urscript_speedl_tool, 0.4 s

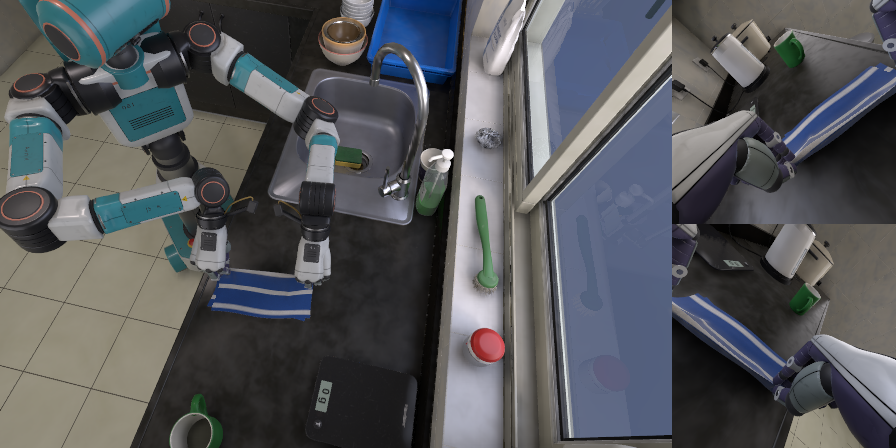R -237 869 366, 0 100 0, -10 0 -100, 0, tips 15 40 122, 23 51 120, 6 53 122, -8 29 64, -17 31 56. L -40 869 346, 0 100 0, 10 0 100, 0, tips 15 -38 123, 22 -50 120, 6 -49 124, -8 -29 64, -17 -31 57. Camera 1721, 3 87 50, 100 -3 0

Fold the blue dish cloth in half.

speedl(in_tool([-0.001, -0.087, 0.066, 0.00, 0.00, 0.00]), a=5) # right
rq_move(255) # right
set_thumb([0.000, 0.000, 0.000]) # right
set_index([0.000, 0.000, 0.000]) # right
set_middle([0.000, 0.000, 0.000]) # right
set_ring([0.000, 0.000, 0.000]) # right
set_little([0.000, 0.000, 0.000]) # right
speedl(in_tool([0.000, 0.086, 0.063, 0.00, 0.00, 0.00]), a=5) # left
rq_move(255) # left
set_thumb([0.000, 0.000, 0.000]) # left
set_index([0.000, 0.000, 0.000]) # left
set_middle([0.000, 0.000, 0.000]) # left
set_ring([0.000, 0.000, 0.000]) # left
set_little([0.000, 0.000, 0.000]) # left
